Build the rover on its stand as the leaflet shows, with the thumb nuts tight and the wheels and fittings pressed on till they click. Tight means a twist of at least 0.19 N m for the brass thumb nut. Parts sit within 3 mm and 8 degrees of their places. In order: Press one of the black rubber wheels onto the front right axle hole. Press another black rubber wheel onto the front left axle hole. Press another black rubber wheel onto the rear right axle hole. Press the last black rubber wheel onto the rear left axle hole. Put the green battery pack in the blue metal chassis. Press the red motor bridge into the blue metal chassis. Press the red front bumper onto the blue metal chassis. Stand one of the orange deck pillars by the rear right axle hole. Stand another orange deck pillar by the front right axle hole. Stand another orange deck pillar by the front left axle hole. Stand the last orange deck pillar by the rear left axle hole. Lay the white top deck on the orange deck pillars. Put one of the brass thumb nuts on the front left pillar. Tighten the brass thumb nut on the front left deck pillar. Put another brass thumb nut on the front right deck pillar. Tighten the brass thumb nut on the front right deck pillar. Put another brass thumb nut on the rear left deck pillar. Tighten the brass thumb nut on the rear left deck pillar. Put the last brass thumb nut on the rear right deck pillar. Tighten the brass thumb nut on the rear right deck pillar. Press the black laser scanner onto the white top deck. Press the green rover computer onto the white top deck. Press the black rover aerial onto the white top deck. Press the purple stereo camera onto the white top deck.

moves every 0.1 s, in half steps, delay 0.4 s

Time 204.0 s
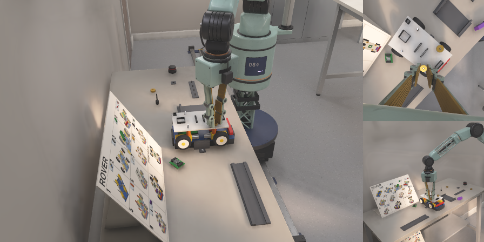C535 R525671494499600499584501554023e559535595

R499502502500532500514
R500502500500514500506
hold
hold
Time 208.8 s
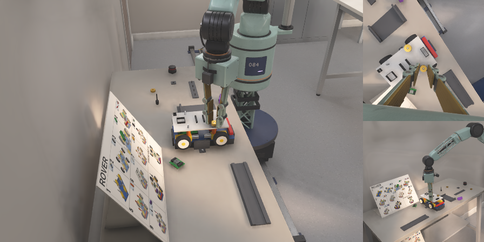C535 R525671494499600500578501438029e559535595

hold
hold
R500500500500504500500
R500500500500532500500
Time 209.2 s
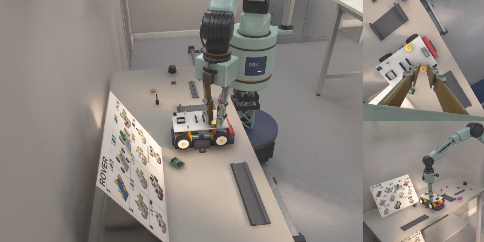C535 R525671494499600500581501441024e559535595

R500500500500564500500
R500500500500580500500
R500500500500582500500
R500502500500582500500
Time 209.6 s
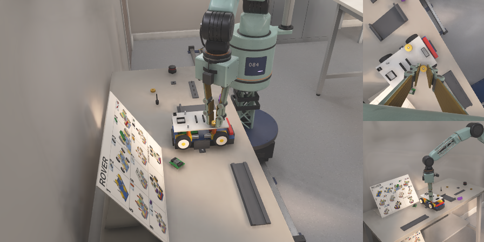C535 R525671494499600500580501440023e559535595

R500502500500582500500
R500502500500582500500
R500502500500582500500
R500502500500584500500
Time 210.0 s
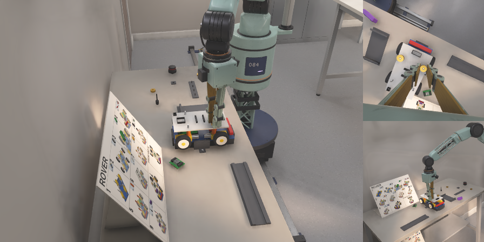C535 R525671494500600501531501405023e559535595

R500500500500584500500
R500500500500582500500
R500500500500582500500
R500500500500584500500
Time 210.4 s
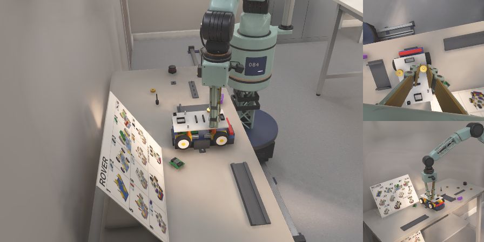C535 R525671494500600501470501405023e559535595

R500500500500584500500
R500500500500582500500
R500500500500582500500
R500500500500582500500
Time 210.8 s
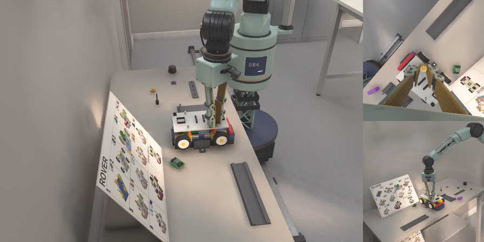C535 R525671494501600501420501441023e559535595

R500500500500582500500
R500500500500582500500
R500500500500584500500
R500500500500584500500
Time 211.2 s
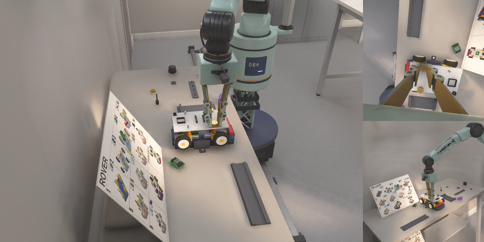C535 R525671494501600500400501498023e559535595

R502500501500582500500
R502500501500582500500
R502500501500582500500
R500500500500582500500
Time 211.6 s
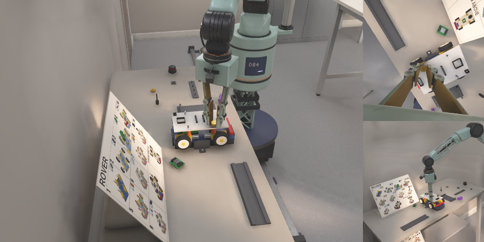C535 R525671494501600500418501557023e559535595

R500500500500584500500
R500500500500584500500
R500500500500582500500
R500500500498582499500
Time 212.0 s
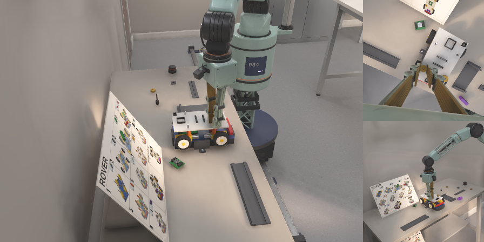C535 R525671494500600499459501591023e559535595

R501500498498582499500
R501500498500582500500
R501500498500584500500
R500500500500584500500
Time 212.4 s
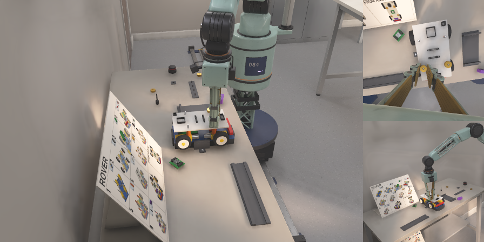C535 R525671494500600499520501598023e559535595

R500500500500582500500
R500500500500582500500
R500500500500582500500
R500500500500570500500
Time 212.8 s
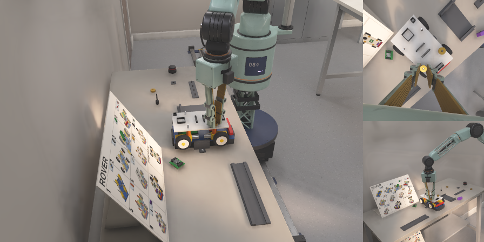C535 R525671494499600500579501562023e559535595

R500500500500548500500
R500500500500526500515
R500500500500510500506
hold
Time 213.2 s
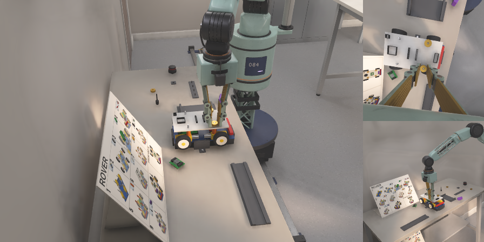C535 R525671494499600500600501506023e559535595

hold
R500500500500482500500
R500500500500450500500
R500502500500426500500
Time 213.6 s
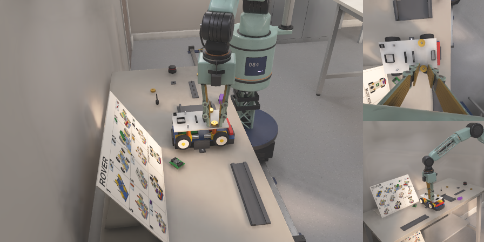C535 R525671494499600500599501488036e559535595

R500502500500418500500
R500502500500418500500
R500500500500418500500
R500500500500418500500
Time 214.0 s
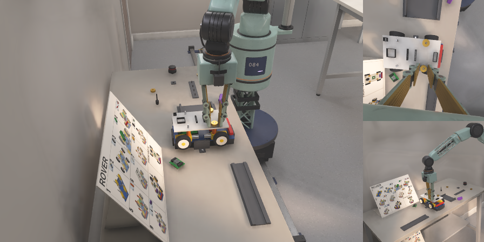C535 R525671494499600500599501513029e559535595

R500500500500418500500
R500500500500418500500
R500502500500420500500
R500500500500418500500
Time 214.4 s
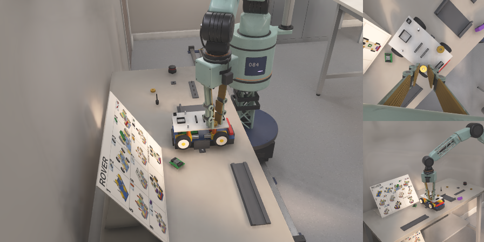C535 R525671494499600500579501562029e559535594

R500500500500418500500
R500500500500418500500
R500500500500420500500
R500500500500420500500
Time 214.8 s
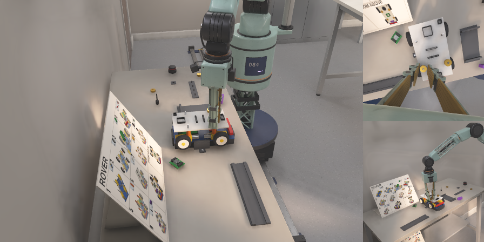C535 R525671494500600499529501596029e559535595

R500500500500420500500
R500500500500418500500
R500500500500418500500
R500500500500420500500
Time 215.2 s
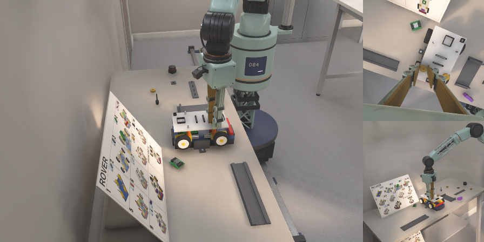C535 R525671494500600499462501592029e559535595

R500500500500420500500
R500500500500418500500
R500500500500418500500
R500500500500420500500
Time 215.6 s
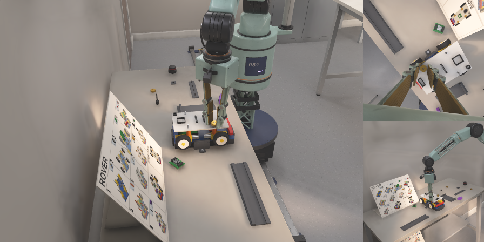C535 R525671494501600499416501553029e559535595

R500500500500420500500
R500500500500438500500
R500500500500468500500
hold
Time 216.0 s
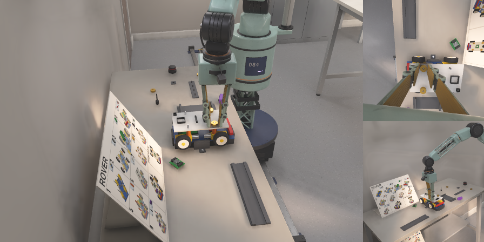C535 R525671494501600500400501503029e559535595

hold
hold
hold
R499500497502500501481
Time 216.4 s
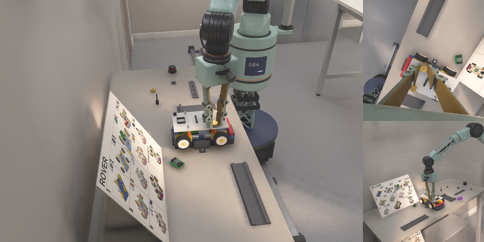C535 R525671494501600500409501459029e559535595

hold
hold
hold
hold
hold
